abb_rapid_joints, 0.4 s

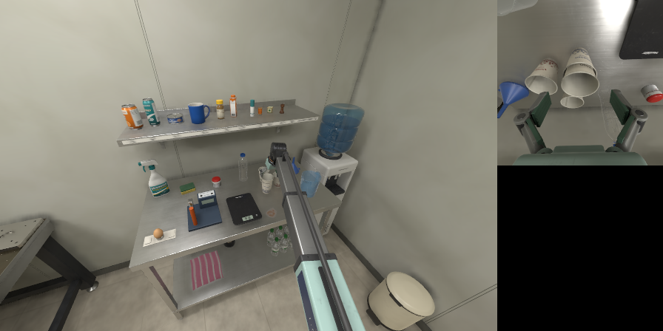R joints -29 98 196 196 6 -79 -17, 846 459 162, 24 24 -94, -71 70 0, 96. Torso joints 672. Base. Camera 35 209 781, 75 36 -55, 44 -90 0
MoveAbsJ [-28.6,97.7,195.7,195.7,5.7,-78.5,-16.9], vmax, fine, tool0;
g_MoveTo 96.0;
Set_torso [671.9];
Set_base [0.0,0.0,0.0];

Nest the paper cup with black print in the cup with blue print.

MoveAbsJ [-27.9,101.7,183.9,183.9,5.9,-82.7,-17.2], vmax, fine, tool0;
Set_base [0.0,0.1,0.0];
